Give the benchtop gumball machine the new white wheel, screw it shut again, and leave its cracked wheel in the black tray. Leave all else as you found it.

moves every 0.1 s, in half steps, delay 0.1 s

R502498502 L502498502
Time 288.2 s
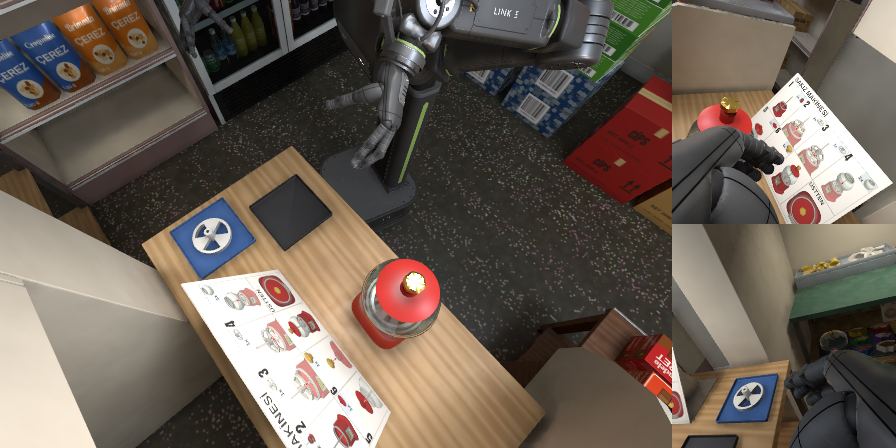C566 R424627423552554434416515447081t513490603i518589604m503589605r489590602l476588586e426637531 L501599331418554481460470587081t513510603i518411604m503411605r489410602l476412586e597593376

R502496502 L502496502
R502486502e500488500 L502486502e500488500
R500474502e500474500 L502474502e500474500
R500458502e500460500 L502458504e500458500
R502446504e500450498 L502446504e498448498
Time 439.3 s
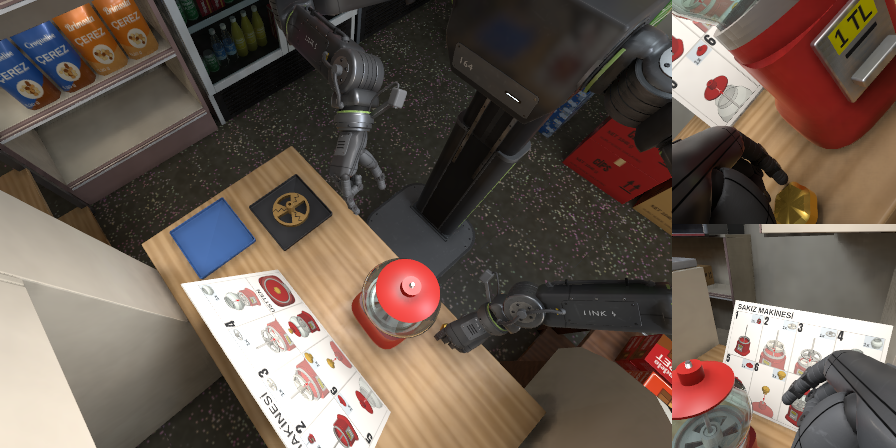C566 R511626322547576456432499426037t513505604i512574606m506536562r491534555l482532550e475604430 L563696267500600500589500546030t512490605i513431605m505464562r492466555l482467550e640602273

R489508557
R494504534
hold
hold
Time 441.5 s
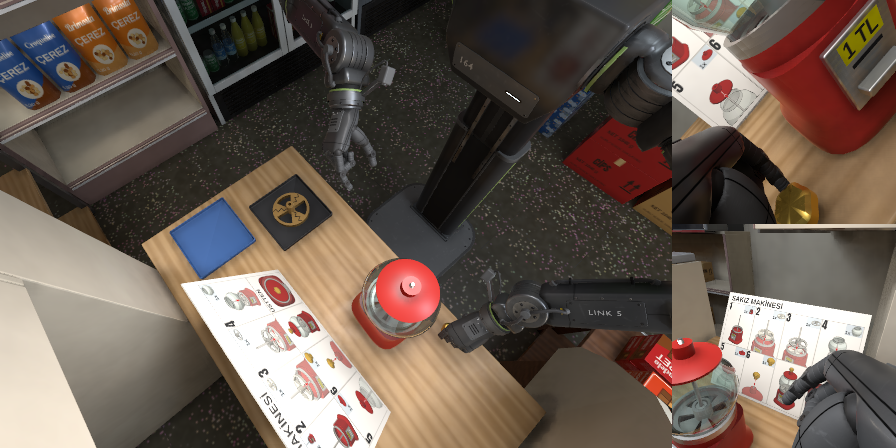C566 R509627331547577457433500426038t512505604i512574606m506536562r491534555l482532550e476603438 L563692267501600500589500546019t513483604i512440605m505464556r492466550l482467545e642600273

L498416504500492500500
L494396504500482500500t500489498m500499498r499499498l500499499
L492390506500472500500t501487498i502511498
L490394509500464500500t501485497i502513497l500499499
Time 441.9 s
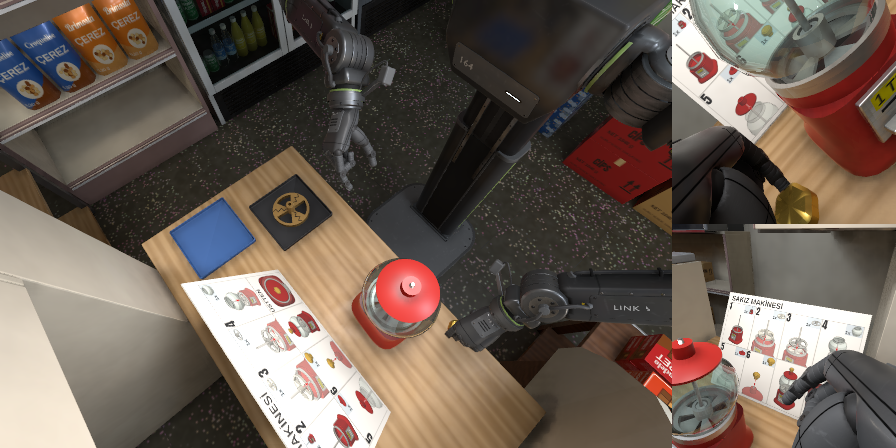C566 R509627331547577457433500426038t512505604i512574606m506536562r491534555l482532550e476603438 L562676267500600500585500553019t512483605i512440605m505463554r492465548l482466544e648595275

L488400509500458500500t501484496i502515496r500499499l500499499
L488402507500456500500t501483496i502517496
L486404507500456500500t501481495i502519495r500499499
L486404507500456500500i503519495
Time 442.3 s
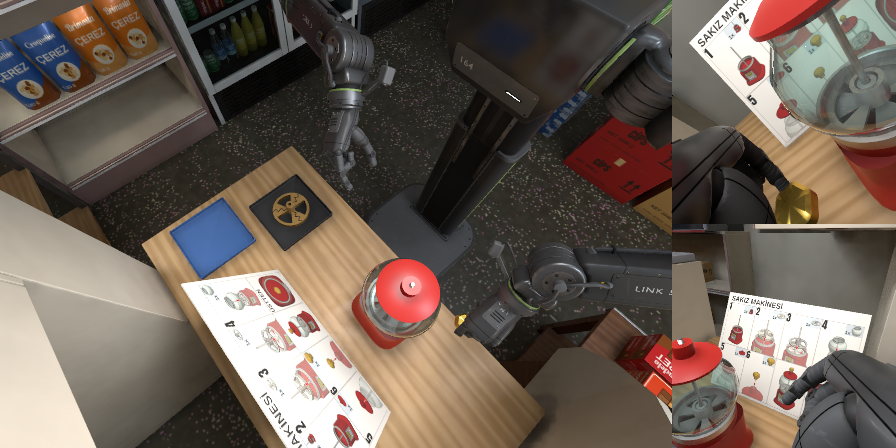C566 R509627331547577457433500426038t512505604i512574606m506536562r491534555l482532550e476603438 L560659268500600500568500573018t512482605i512440605m505463553r492464547l482465543e648592275

Re500500498 L482406509498456500500e461472484
L480408509498454500500e449466483
L473414513500456498500e435442479
L467418516500456498500e413400487
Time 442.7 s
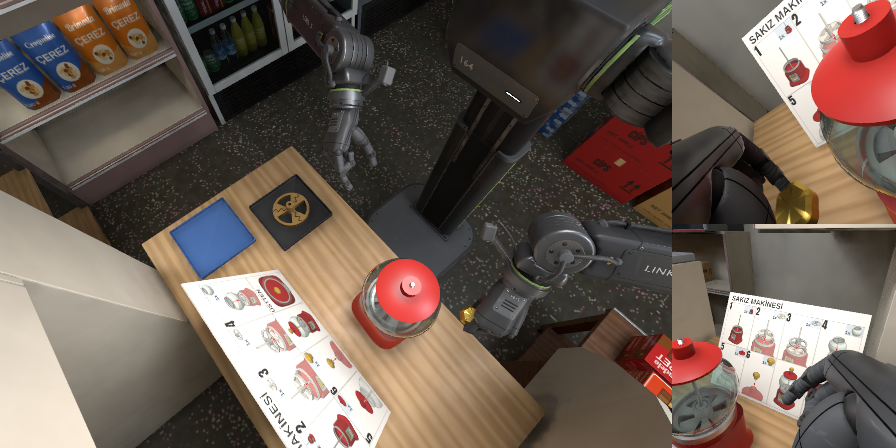C566 R509627331547577457433500426038t512505604i512574606m506536562r491534555l482532550e476603438 L557644270500600500547500588018t512482604i513440606m505463553r491464547l482465543e641586272

L461422516500456498500e402370497
L461424514498454498500e397354515
L457426516498452500500e394358532
L451430519498452500500e390370544
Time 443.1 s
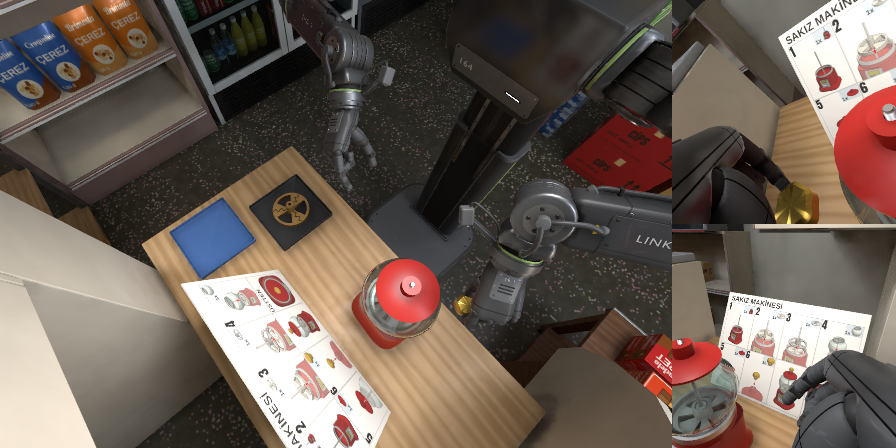C566 R509627331547577457433500426038t512505604i512574606m506536562r491534555l482532550e476603438 L550632272500600501523499597018t512482604i513441606m505463553r491464547l482465543e625564274

L443436521498454500500e387388554
L437442523498456500500e387406560
L433448526498456500500e387422566
L431456528498458500500e390436572
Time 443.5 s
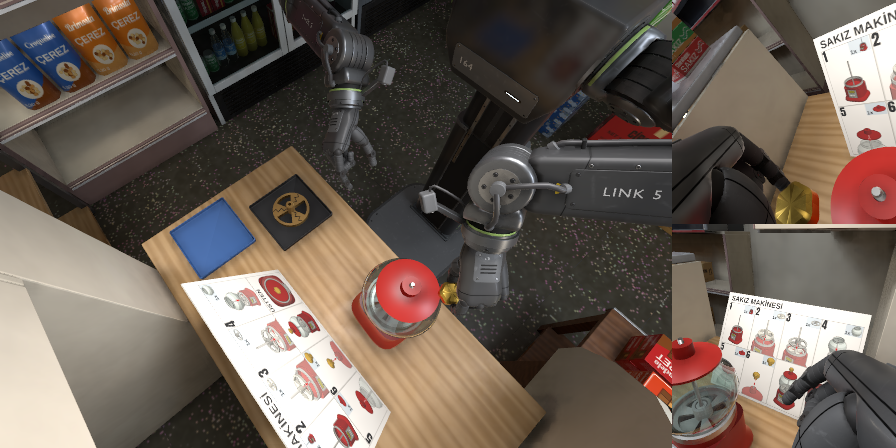C566 R509627332547577457433500426038t512505604i512574606m506536562r491534555l482532550e476603438 L539622276500600500495500600018t512482604i513441606m505463553r491464547l482465543e606546283

L435474525500464500500e397456567
L445494523500472500500e411474559
L465514516500482500500e432486544
L484526507e455498524
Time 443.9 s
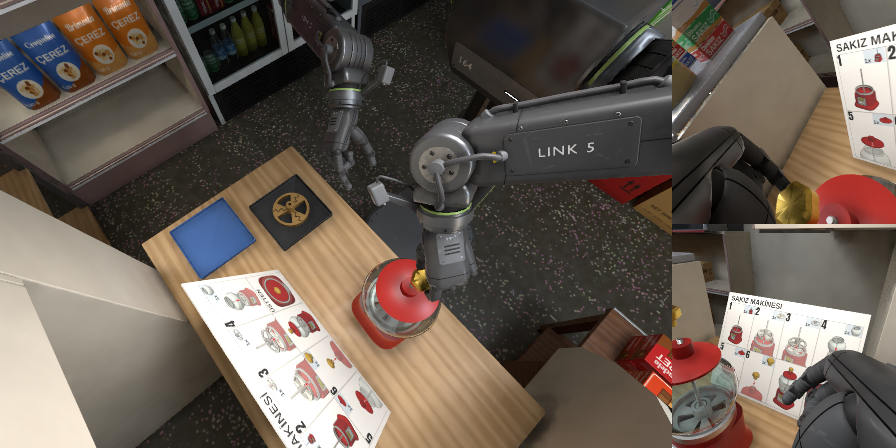C566 R508627332547577457433500426038t512505604i512574606m506536562r491534555l482532550e476603438 L529620280501600500477501597018t512482604i513441606m505463553r491464547l482465543e590540294

L498522502
hold
L504502500500500502500t502487497i501513496m500500499
Lt502492499i501508498
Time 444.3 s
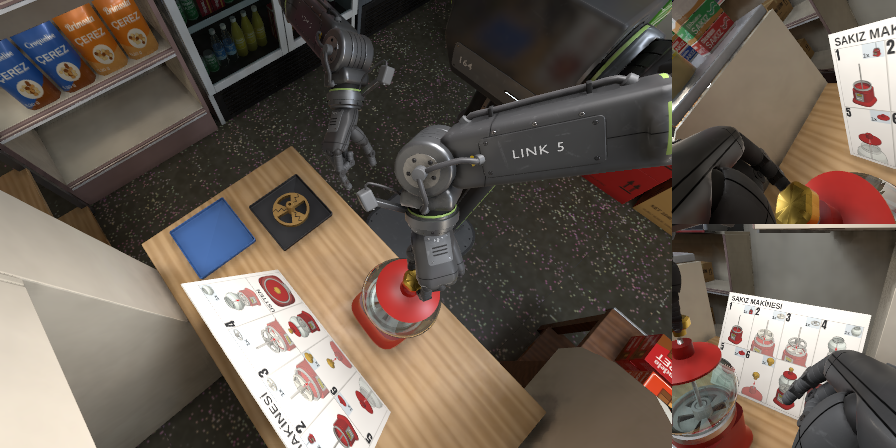C566 R509627332547577457433500426038t512505604i512574606m506536562r491534555l482532550e476603438 L529622280501600500476500597018t512482604i513441605m505463553r491464547l482465543e588540295

L502498502
Lm500500501
L504498502t500491498
L508498500
L510502499
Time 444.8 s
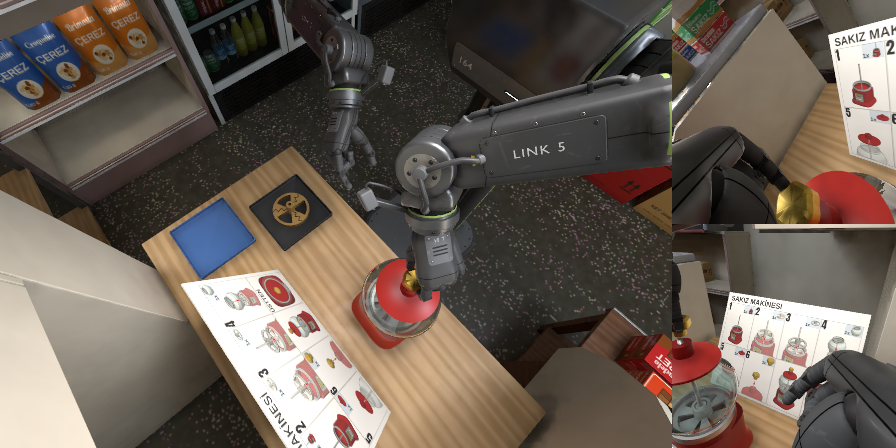C566 R509627332547577457433500426038t512505604i512574606m506536562r491534555l482532550e476603438 L529622280500600500476500597019t513483605i513440605m505463553r491464547l482465543e588540295

L508506500
L504508500
L502510500
L502510502
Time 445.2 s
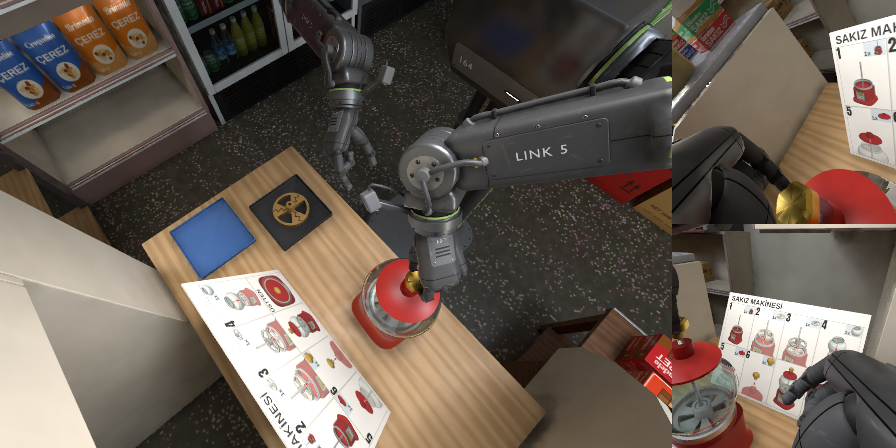C566 R509627332547577457433500426038t512505604i512574606m506536562r491534555l482532550e476603438 L529624280500600500476500597019t513482604i513440605m505463553r491464547l482465543e588541294

L502512502
hold
hold
Li501510498
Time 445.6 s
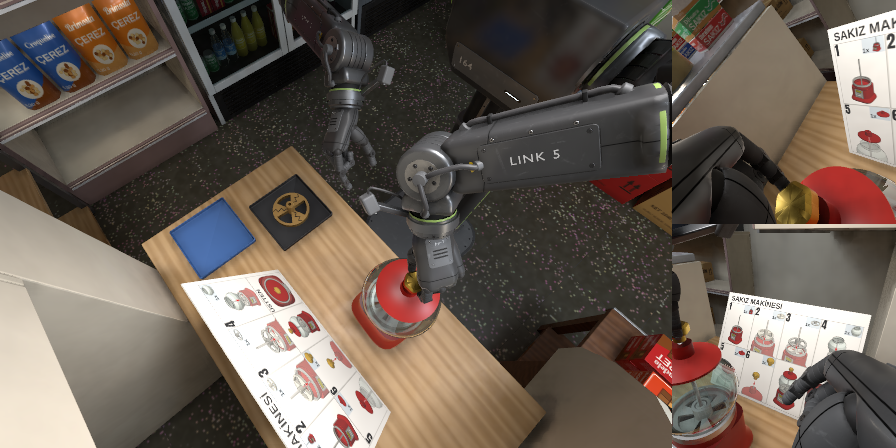C566 R509627332547577457433500426038t512505604i512574606m506536562r491534555l482532550e476603438 L529625280500600500475500597018t512482604i513440605m505463553r491464547l482465543e588541294

L502504500t501489498i501512497
Lt502487498i502514497m500500499
L502498500t502485497i502516496
Lt502484496
hold
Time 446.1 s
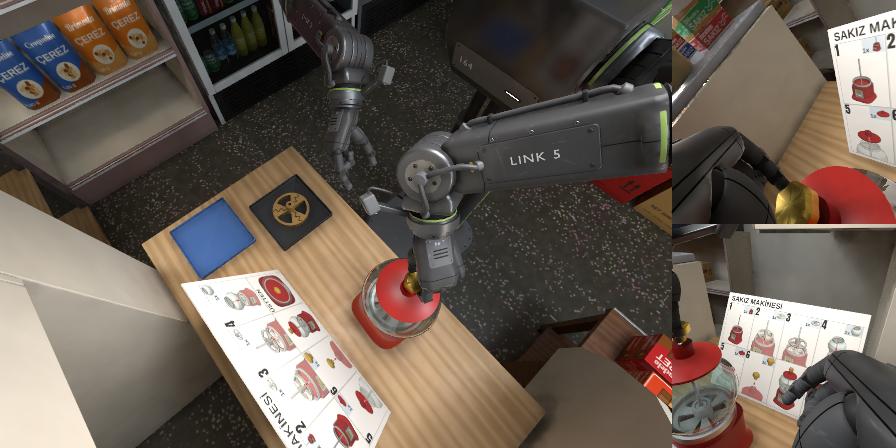C566 R509627332547577457433500426038t512505604i512574606m506536562r491534555l482532550e476603438 L529625280500600500476500597018t512482604i512441605m505463553r491464547l482465543e588541294

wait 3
L504500500500512500500t502490498i502510498
L504500500500530500500t501492499i501508499
L504500500500568500500
L502500500500604500500m500500501e591532437
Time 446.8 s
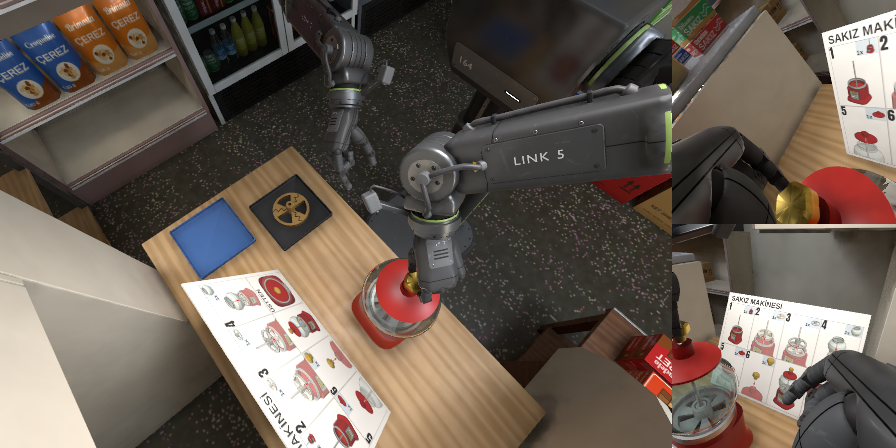C566 R509627332547577457433500426038t512505604i512574606m506536562r491534555l482532550e476603438 L529625280500600500486500599019t513483604i512440605m505463553r491464547l482465543e591541292

L502500500502628500500t500490498i502510498e625576403
L502500500502636500500t499489498i502512497e641618394
L502500498500638502500t500488497i503515496e638634411
L502500498500638502500t501487497i503517496m500500499
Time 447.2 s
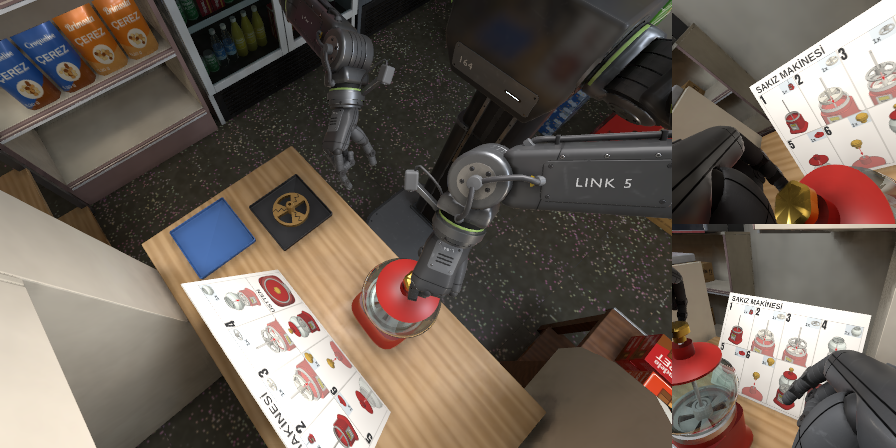C566 R509627331547577457433500426038t512505604i512574606m506536562r491534555l482532550e476603438 L529625280502600501557498582018t513481604i512440605m505463553r491464547l482465543e613556276

L502500500500636502500t501484496i503518495e590592465
L500500502500636502500t501483496i503519495
L500500502502634504500t500483496
L500500500502634504500
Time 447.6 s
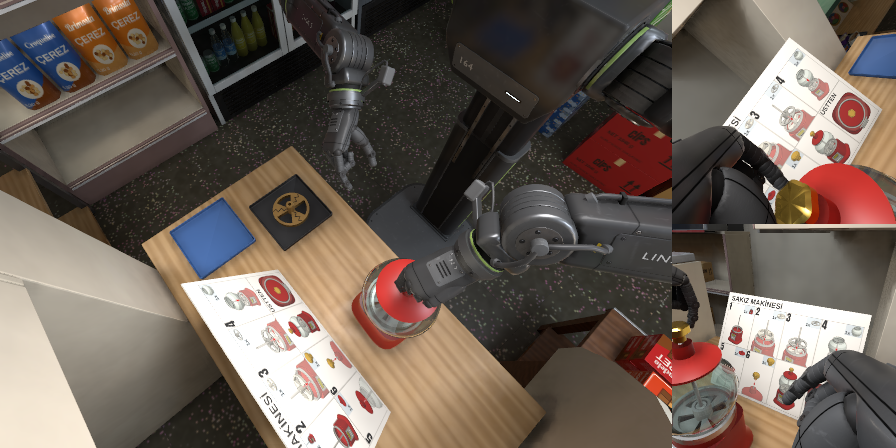C566 R509627332547577457433500426038t512505604i512574606m506536562r491534555l482532550e476603438 L529625279503600499597497525017t513481604i512440605m505463553r491464547l482465543e624567272

L500500502504634504500
L500500504504634502500
L500498504504604504500
L502498504504560504500
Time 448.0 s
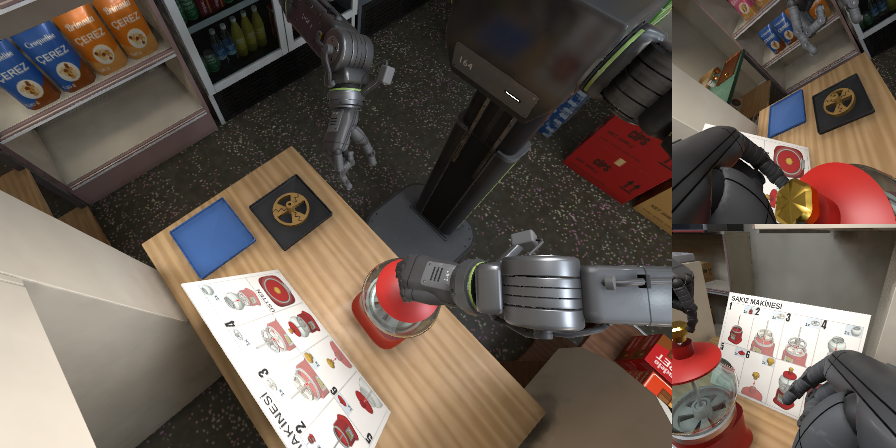C566 R509627332547577457433500426038t512505604i512574606m506536562r491534555l482532550e476603438 L529625279502600498586497449017t513480604i513439606m505463552r491464547l482465543e621576270

hold
hold
hold
hold
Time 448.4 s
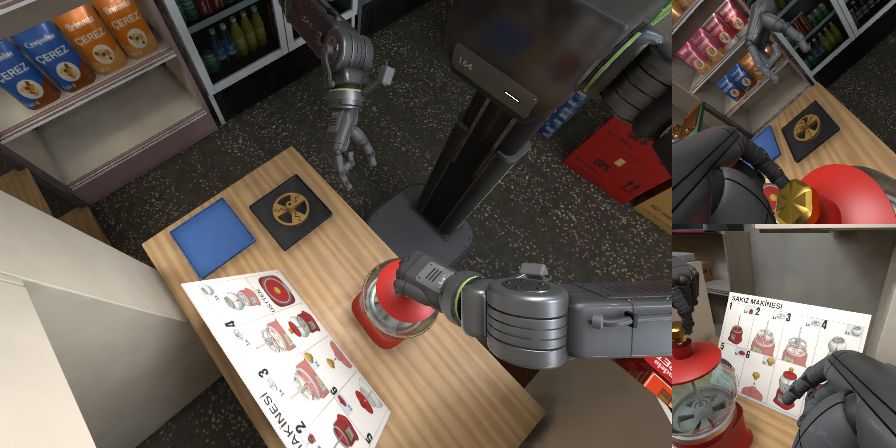C566 R509627332547577457433500426038t512505604i512574606m506536562r491534555l482532550e476603438 L529625279499600499570500428017t512480604i513439606m505463552r491464547l482465543e617578270

L504500504500488498500t501491498i501512497
L504502504500468498500t500498500i500502500e514490501
L504502504500430498500t500501500i500499500
L504502502500396500500t501501500i500498500e551462509
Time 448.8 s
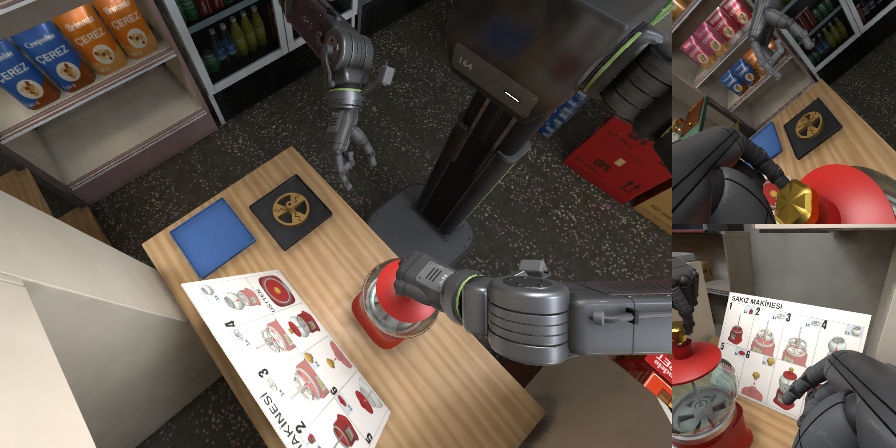C566 R509627332547577457433500426038t512505604i512574606m506536562r491534555l482532550e476603438 L529625279501600499577499437018t511481604i513439606m505463552r491464547l482465543e620577270

L504500502500376502500t501502500i500498500
L504496504500368504500t501503500i500498500e523456513
L502496506500366504500t501507500i500495500m500501503r500500501l500500501e498470508
L498496504500362504500m500501506r500503503l501502503
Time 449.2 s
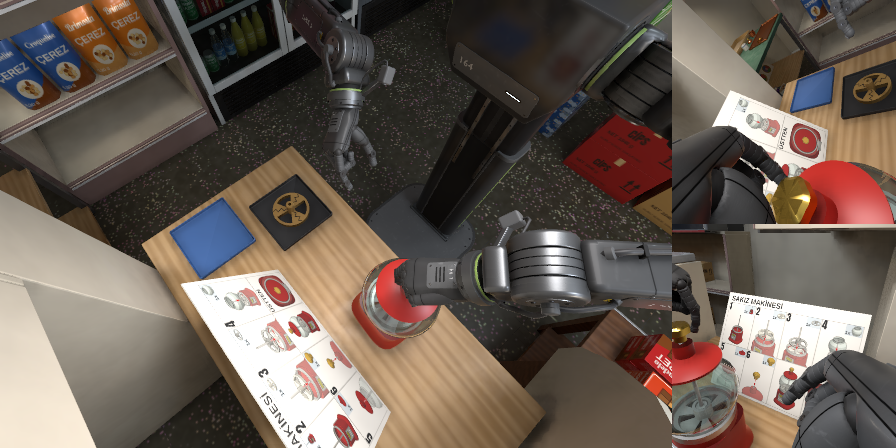C566 R509627332547577457433500426038t512505604i512574606m506536562r491534555l482532550e476603438 L530626279502600499600498503022t512483604i513435606m505463553r491464547l482465543e625570272

L498496502498360504500m500501507r500502505l500502504
L496494502496358504500i499500499m500500505r500501503l500501502e407450515
L498496502496358502500m500500504r500500502l500500501e382418536
L500496504496360500500i500501500r500500502l500500501e363392565
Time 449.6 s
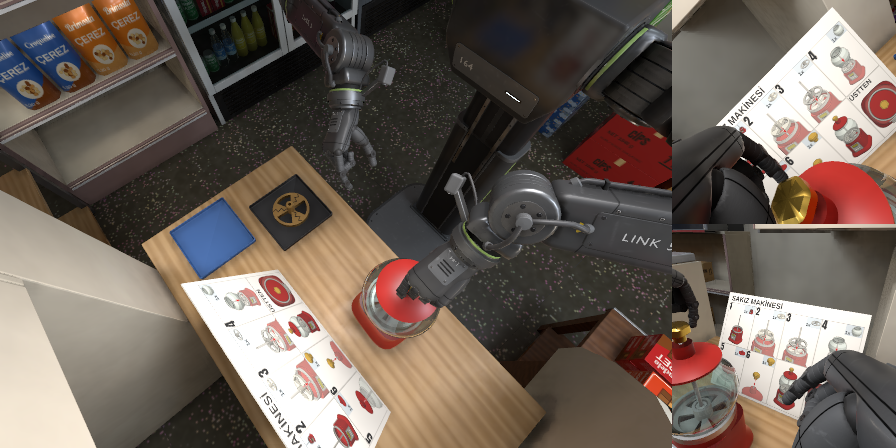C566 R509627331547577457433500426038t512505604i512574606m506536562r491534555l482532550e476603438 L530626279502600502573498568028t512488604i513431606m505464559r492466551l482467546e618566273

L502496502494360500500m500500502e357384592
L502494502494364498500l500500501e360398610
L502492500494398498500r500500502l501500501e396432588
Ll501500501e441466553
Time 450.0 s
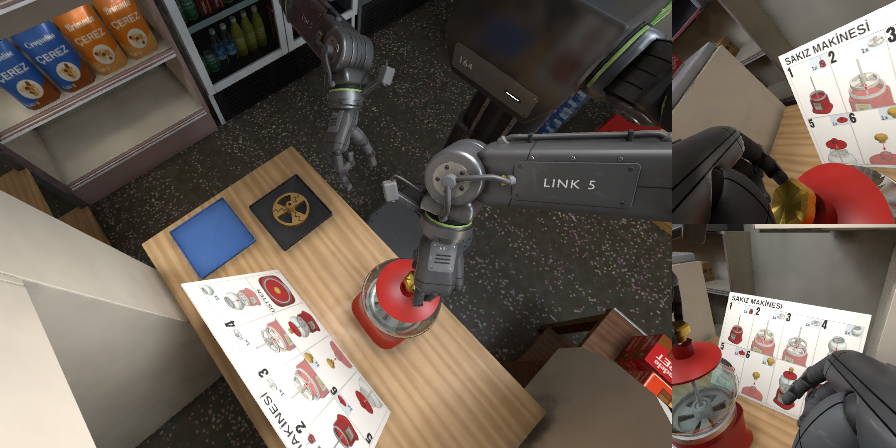C566 R509627332547577457433500426038t512505604i512574606m506536562r491534555l482532550e476603438 L529626280500600501491499600028t512489604i513432606m505464562r492466553l482467548e591545289

L504496500498478500500r500500502l500500501
L506498500l500500501
Ll500500502
hold
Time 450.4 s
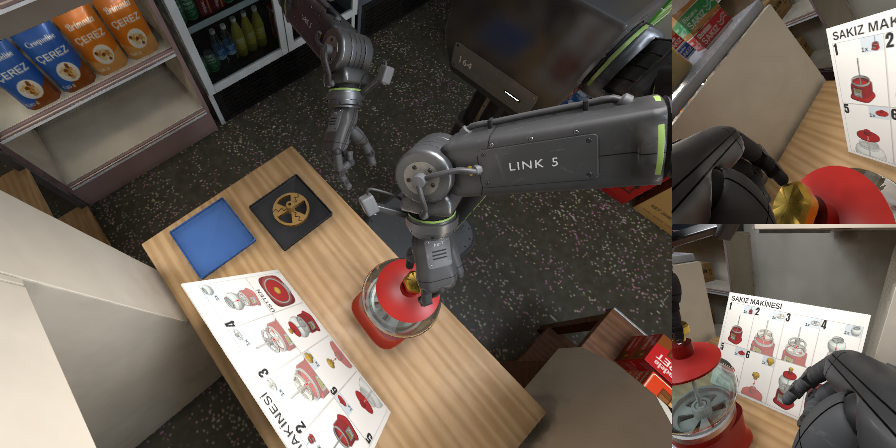C566 R509627332547577457433500426038t512505604i512574606m506536562r491534555l482532550e476603438 L529626280500600500475500597028t512489604i513432606m505464562r492466555l482467549e588543292

Lt500495500i500505500
hold
Lt500495500i500505500
Lt500496500i500506500
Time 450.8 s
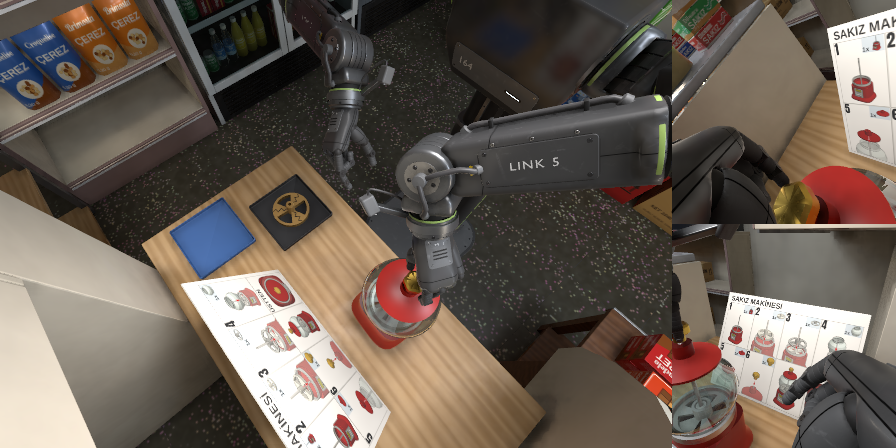C566 R509627332547577457433500426038t512505604i512574606m506536562r491534555l482532550e476603438 L529626280500600500475500597022t512485604i513436606m505464562r492466555l482467550e588543292

Lt500496500i500506500
Lt500501500i500506500
Lt500497499i500504499
Lt501489498i501511497m500500498r500500498l500500498
Lt501482496i502516495m500500497
Lt501481496i502517495r500500497l501500498
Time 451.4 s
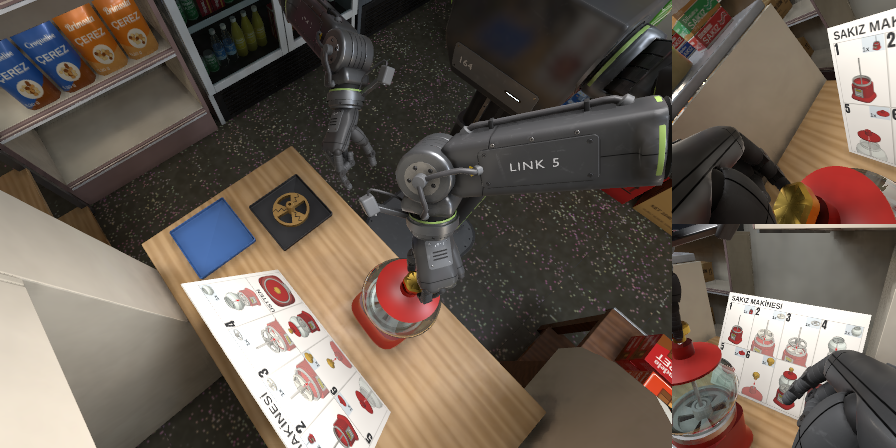C566 R509627332547577457433500426038t512505604i512574606m506536562r491534555l482532550e476603438 L529626280500600500475500597018t512483604i513441605m505464560r492466554l482467549e588543292

L502498502500506500500i503518495m500500497l501499498
L502498500500518500500m500500497r500500498e506492504
L502498500500544500500t501487497i502513497r500500498l500500498
L500500500500582500500t501492499i500508499m500500497r500500498l500500498
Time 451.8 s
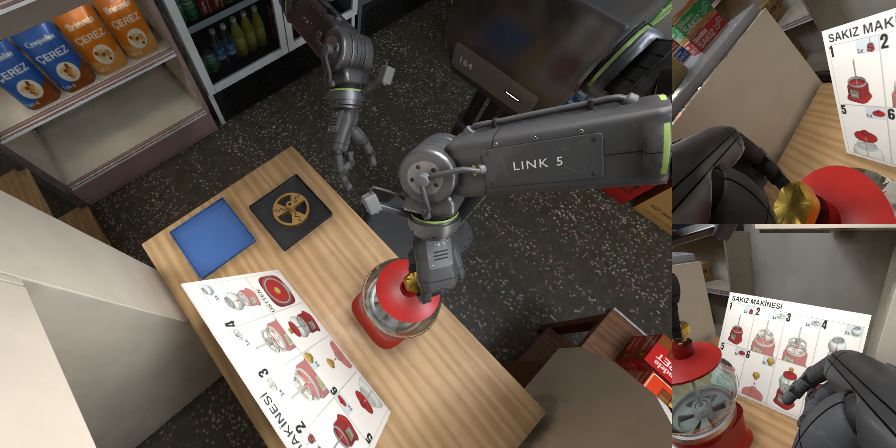C566 R509627332547577457433500426038t512505604i512574606m506536562r491534555l482532550e476603438 L529626280500600500482500598017t512482604i513441605m505464557r492466552l482466547e589543292

L500500502500614500500i500508498r500500498e599536435
L502500502500632500500t501491498i501510498m500500498r500500498l500500498e629584405
L502500500502638502500t501490498i502513497m500499498r500499498e643622400
L502500500500640502500t501489497i503516496l500499498e636636419
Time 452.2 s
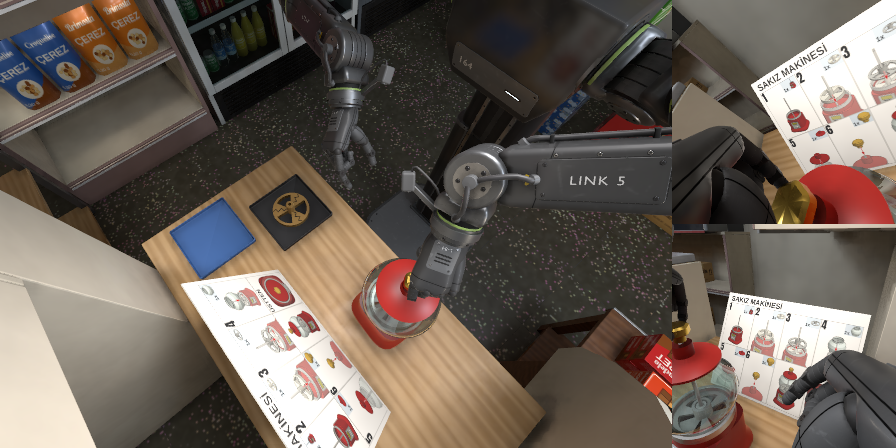C566 R509627332547577457433500426038t512505604i512574606m506536562r491534555l482532550e476603438 L529626280502600501555499584017t513481604i512439605m505463554r492466549l482466545e609553279

L502498500500638502500t501487497i503517496e611616448
L504498500500636502500t500485496i503518495m500499499r500499499
L502498502500634502500t500483496i503520494
L502498502502632504500t499484496
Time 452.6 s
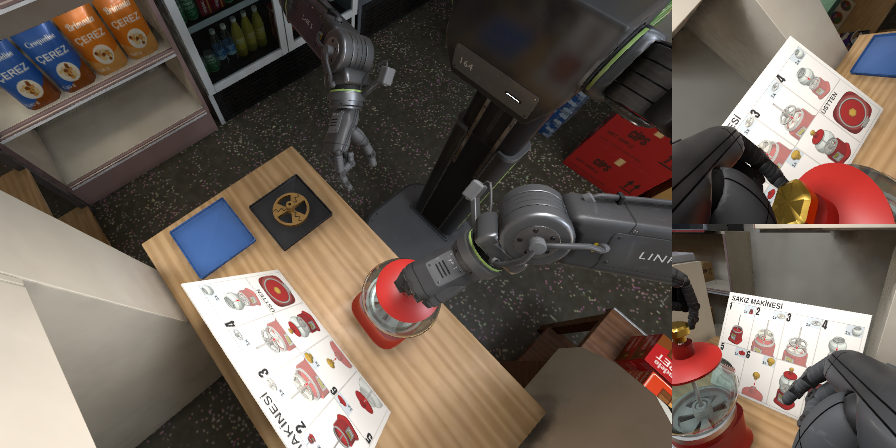C566 R509627332547577457433500426038t512505604i512574606m506536562r491534555l482532550e476603438 L529626279503600499599497517017t513481604i512440605m505462553r492465548l482465543e625569272

L502498500504632504500r500499499
L502498500504634502500
L502498502504624502500
L500498504504586504500e448522495
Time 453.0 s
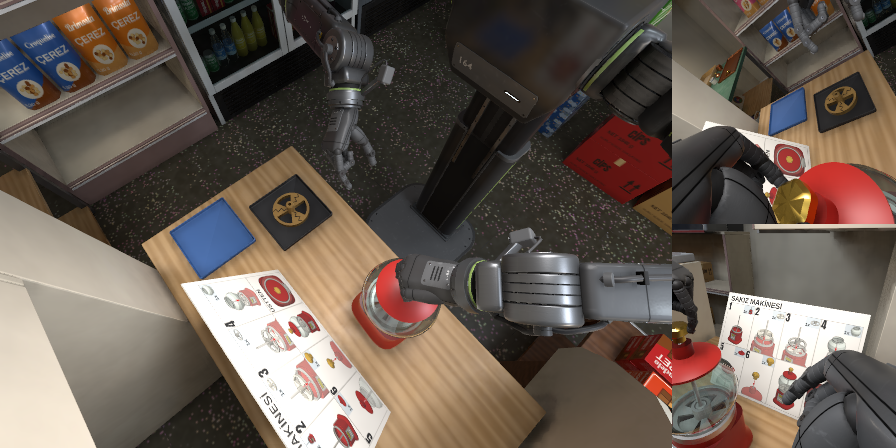C566 R509627332547577457433500426038t512505604i512574606m506536562r491534555l482532550e476603438 L529626279501600498582497443017t514480604i512439605m505462553r492464547l482465543e620577270

L502498504
hold
L504498504502504500500t498487497i503518496
Lt498485496i503520494
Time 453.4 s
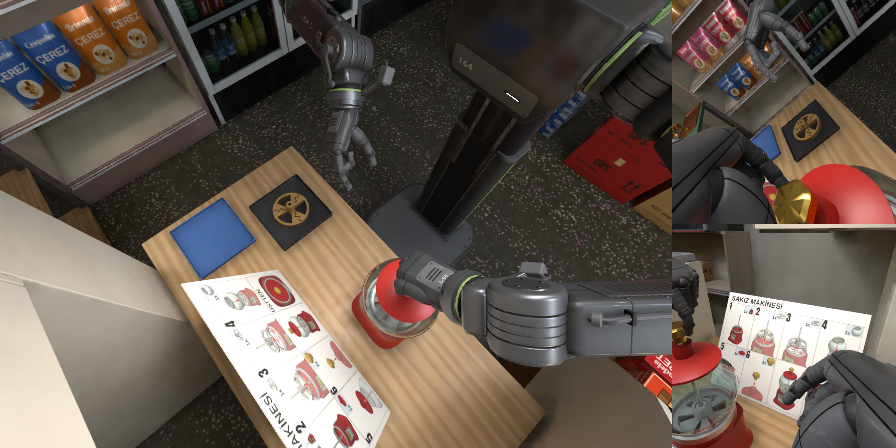C566 R509627332547577457433500426038t512505604i512574606m506536562r491534555l482532550e476603438 L529626279499600499570500429017t513480604i512439605m505462553r492464547l482465543e617577270

Lt499485496i503521494
Lt500486497i503519495
L502498502500490498500t500494499i501509499
L502498502500478498500t501500500i500499500
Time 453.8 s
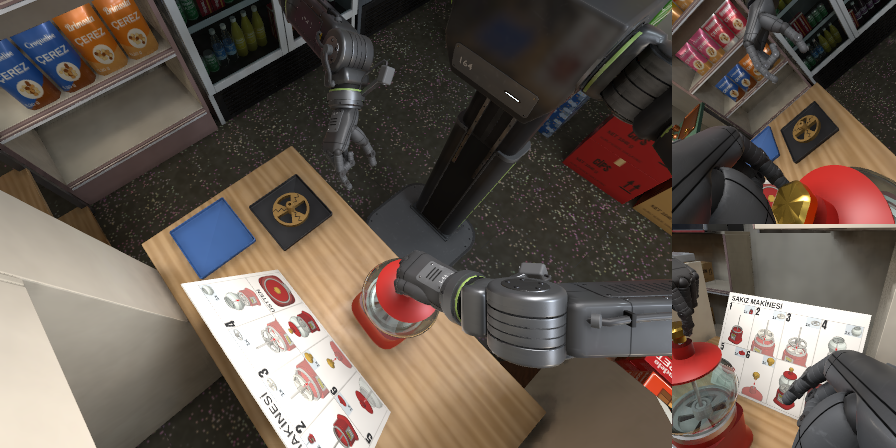C566 R509627332547577457433500426038t512505604i512574606m506536562r491534555l482532550e476603438 L529626279500600500571500429018t512481604i513439606m505462553r492464547l482465543e617577270

L504500500500444500500t501501500
L504500500500406500500t501501500i500498500e548470507
L504498500500380500500t500502500i500498500
L502496504500370502500t500504500i500497500
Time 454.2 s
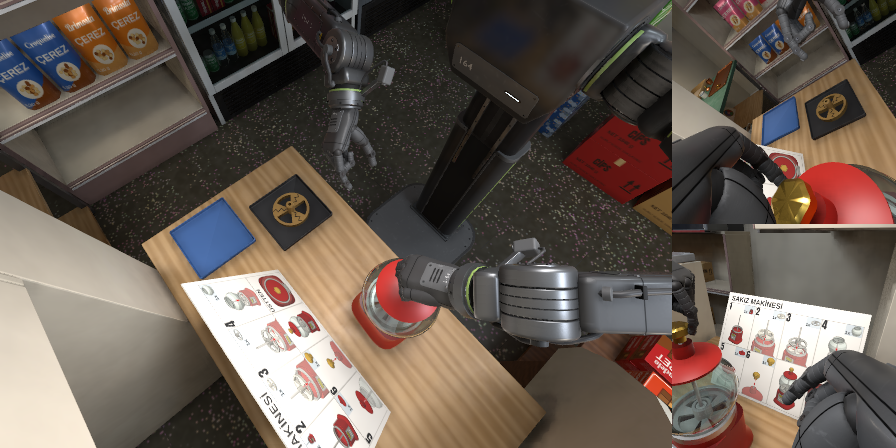C566 R509627332547577457433500426038t512505604i512574606m506536562r491534555l482532550e476603438 L529626279502600499595498469021t512482604i512436606m505462553r492464547l482465543e624573271

L502496506498366504500t500506500i500495499m500501504r500500501l500500501e505464510
L500496504498364504500m500502506r500502505l500502504
L498496502498362504500i500498500m500502506r500501504l500501504
L496496500496360504500m500500505l500501502e417456512
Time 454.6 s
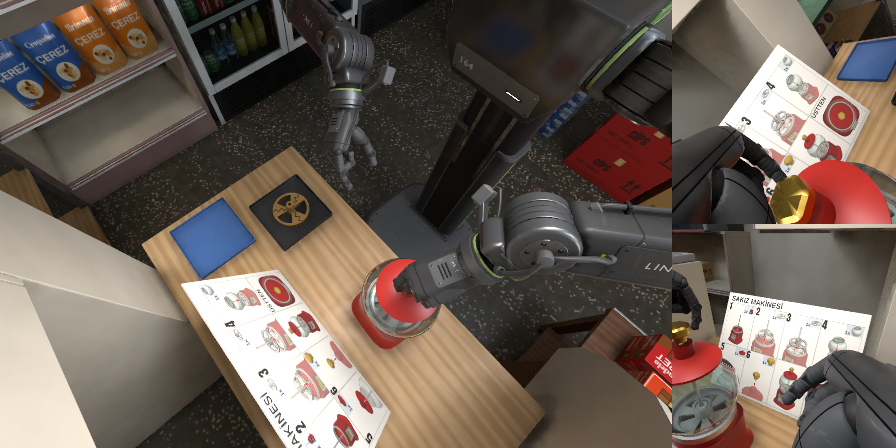C566 R509627332547577457433500426038t512505604i512574606m506536562r491534555l482532550e476603438 L530626279502600501589498546028t512488604i512431605m505464558r492466551l482467546e622567272

L498496502496360502500i500501500m500500504r500500502l500500501e389440526
L498496504496360500500l500500501e370412551
L500496504496360500500e358394580
L502494502494358498500r500501503l501501503e355394604
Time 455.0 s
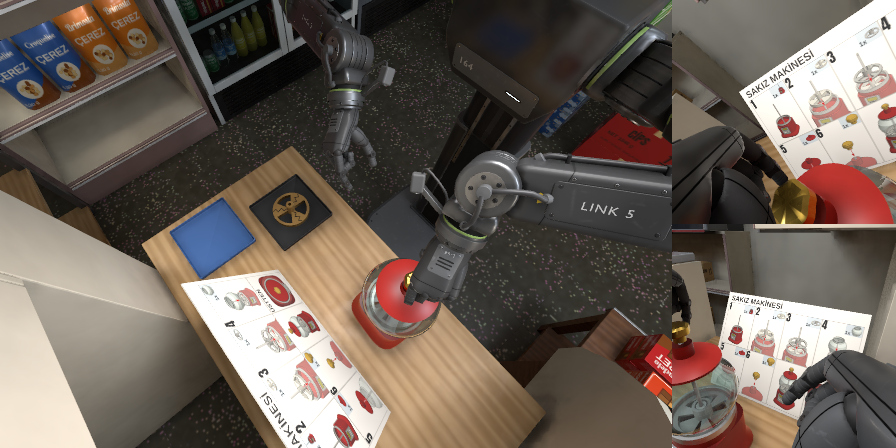C566 R509627331547577457433500426038t512505604i512574606m506536562r491534555l482532550e476603438 L529627280500600502526498597028t512488604i512432605m505464562r492466553l482467547e603554279

L504492502494386498500e385420594
L502492502494432498500r500500502e429458562
Le467484528
hold
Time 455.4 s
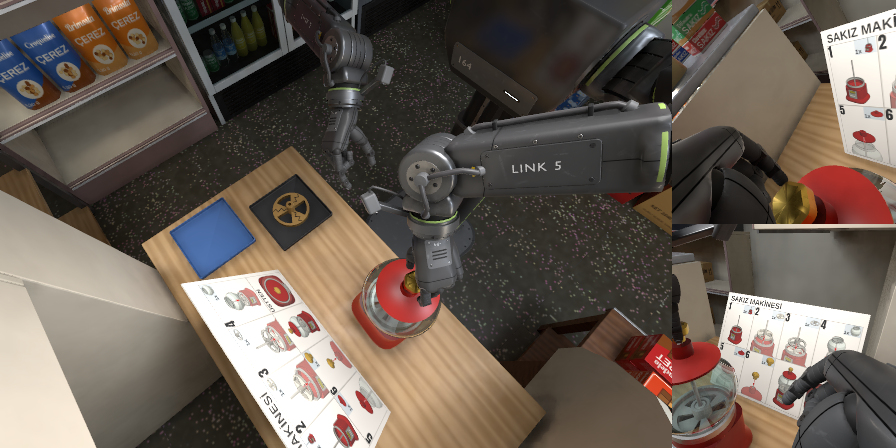C566 R508627332548577457433500426038t512505604i512574606m506536562r491534555l482532550e476603438 L529626280500600500476500597028t512488604i512432605m505464562r492466555l482468550e589544291

L506498498500498500500
hold
Lt500497500i500503500
Lt500495500i500505500
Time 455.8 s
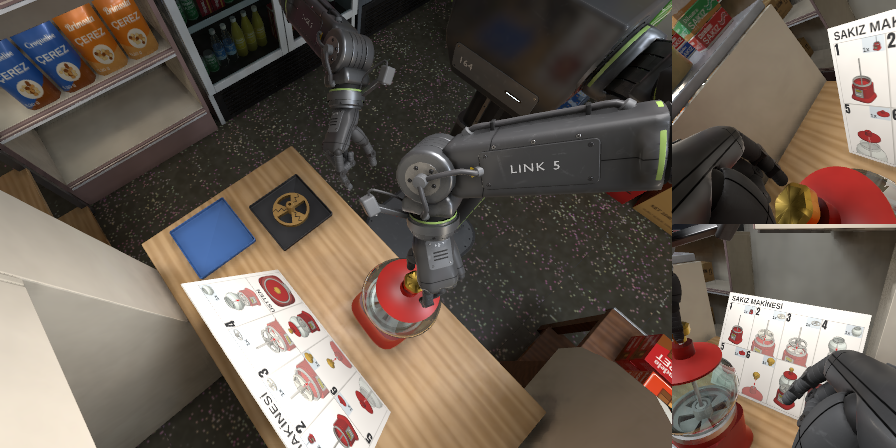C566 R509627332547577457433500426038t512505604i512574606m506536562r491534555l482532550e476603438 L529626279500600500475500597027t512488604i512433605m505464562r492466555l482468550e589544291

hold
Lt500496500i500505500
Lt500496500i500504500
Lt500501500i500504500
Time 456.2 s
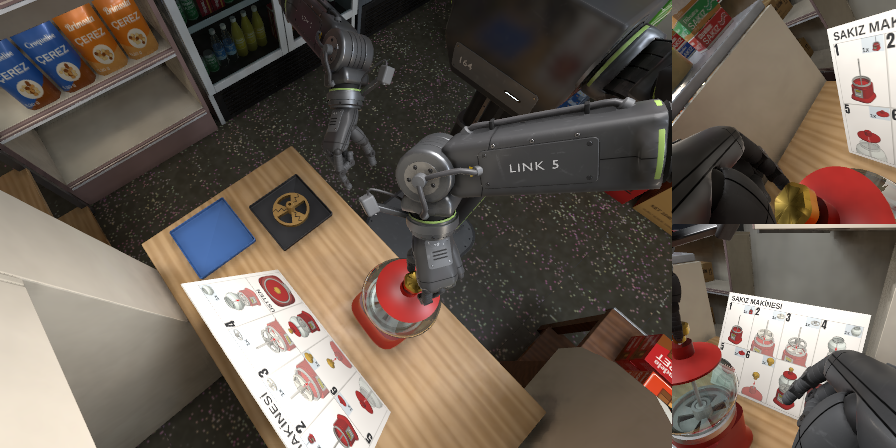C566 R509627332547577457433500426038t512505604i512574606m506536562r491534555l482532550e476603438 L529626280500600500475500597020t512484604i512439605m505464562r492466555l482468550e589544291

Li500504500
Lt500499500i500501500
L502500502t501491499i501507499m500500499r500500499l500499499
Lt502484497i502513497m500500497r500500497l500500498
L502500502500502500500t502481495i503517495
L502500500500514500500i502517495m500500497l501500498e502492506
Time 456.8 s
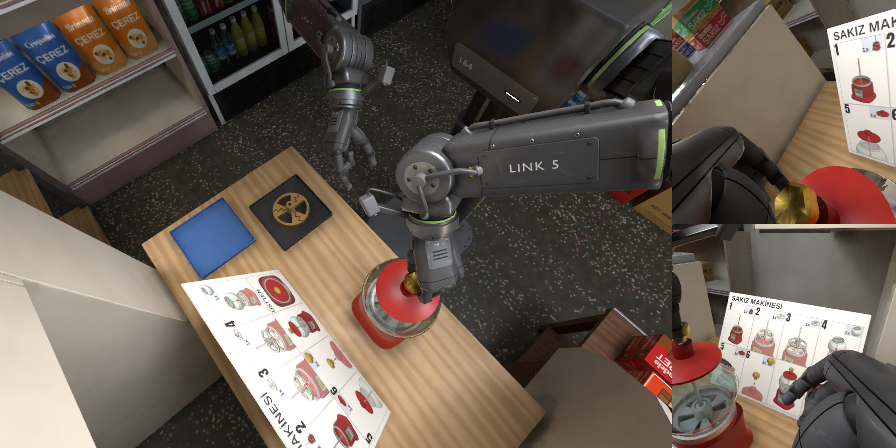C566 R509627332547577457433500426038t512505604i512574606m506536562r491534555l482532550e476603438 L529626280500600500476500597017t512482604i513441605m505464560r492466553l482467548e589544291

L502498500500534500500t501482496i502518495m500500497r500500498l501500498
L502498500500572500500r500500498
L502500500500606500500m500500497r499500498l500500498e586514453
L502500502502628500500r499500498l500500498e618558422
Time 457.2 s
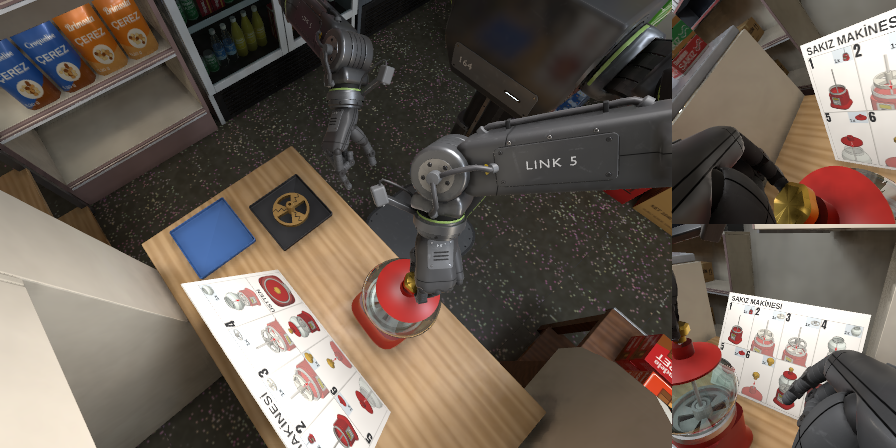C566 R508627332548577457433500426038t512505604i512574606m506536562r491534555l482532550e476603438 L529626279501600500511500599017t512482604i512441605m506464556r492466551l483467546e596543288

L502500502502636500500e635602407
L502500500500638502500m500500498r500499498l500499498e638632413
L504500500500638502500e619618440
L504500500500636502500
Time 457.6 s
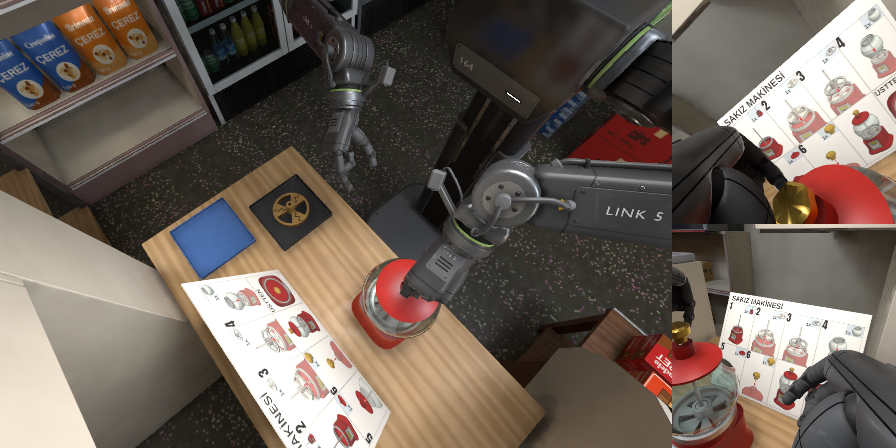C566 R509627331547577457433500426038t512505604i512574606m506536562r491534555l482532550e476603438 L529626279502600500580498560016t513481604i512440605m506464554r492466549l482466544e618561274

L502500502500636502500
L500500502502634504500m500499499r500499499l500499499e527566483
L502500500502632504500
L502500500504634502500
